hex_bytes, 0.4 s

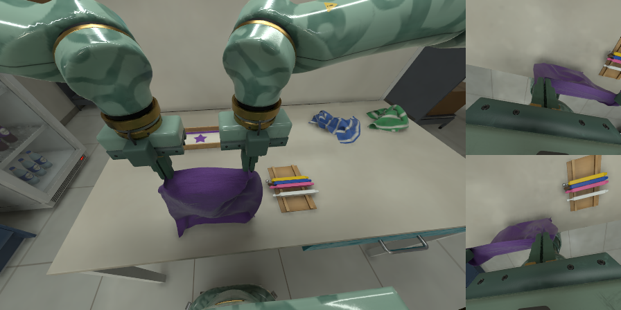R 33 265 206, 0 100 0, 99 0 10, 2. L -136 266 186, 0 100 0, 99 0 10, 2. Base. Head -6 49. Camera 1308, 0 75 66, 100 0 0

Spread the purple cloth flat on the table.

8CC8019C9800800800FFF8D880C9DA800800800FFF800800800800800
